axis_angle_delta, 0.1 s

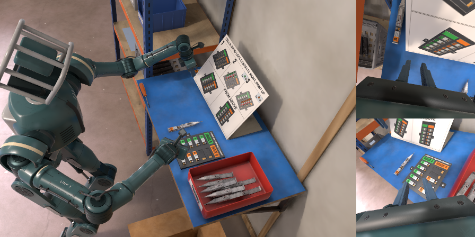R 543 73 136, 20 73 -66, 97 -26 0, 36. L 518 543 98, 25 14 -96, 49 -87 0, 27. Base. Camera 614 -767 1378, -7 61 -79, 98 18 6

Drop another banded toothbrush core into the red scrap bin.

right position: 0.0 0.0 0.0
left position: 0.0 0.6 -0.1
base: 0.0 0.0 0.0
